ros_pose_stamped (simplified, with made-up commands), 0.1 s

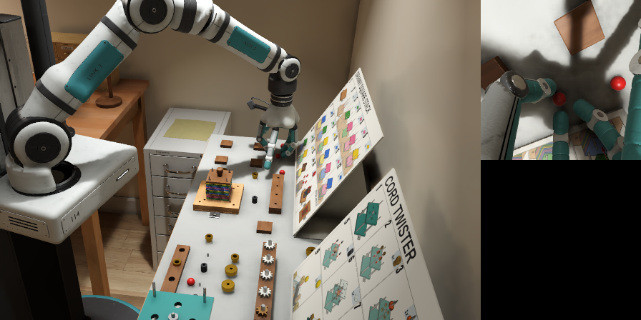R 466 469 22, 0 0 -100, 94 34 0, 28, tips 0 -22 146, 108 -35 133, 13 18 147, -13 18 147, -112 -36 129. Base. Camera 748 -686 658, -28 82 -49, 94 34 3
pose: {position: {x: 0.4655, y: 0.4689, z: 0.0224}, orientation: {x: -0.573, y: -0.820, z: -0.001, w: 0.001}}
gripper: {position: 0.0279}
thumb: {thumb_x: 0.0000, thumb_y: -0.0217, thumb_z: 0.1465}
index: {index_x: 0.1083, index_y: -0.0354, index_z: 0.1333}
middle: {middle_x: 0.0131, middle_y: 0.0180, middle_z: 0.1468}
ring: {ring_x: -0.0130, ring_y: 0.0176, ring_z: 0.1468}
little: {little_x: -0.1122, little_y: -0.0363, little_z: 0.1295}
base: {forward: 0.0000, left: 0.0000, turn_left: 0.000}

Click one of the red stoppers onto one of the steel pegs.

pose: {position: {x: 0.4658, y: 0.4683, z: 0.0207}, orientation: {x: -0.573, y: -0.820, z: -0.001, w: 0.001}}
gripper: {position: 0.0276}
thumb: {thumb_x: 0.0000, thumb_y: -0.0222, thumb_z: 0.1472}
index: {index_x: 0.1118, index_y: -0.0364, index_z: 0.1299}
middle: {middle_x: 0.0129, middle_y: 0.0180, middle_z: 0.1469}
ring: {ring_x: -0.0126, ring_y: 0.0173, ring_z: 0.1473}
little: {little_x: -0.1124, little_y: -0.0362, little_z: 0.1293}
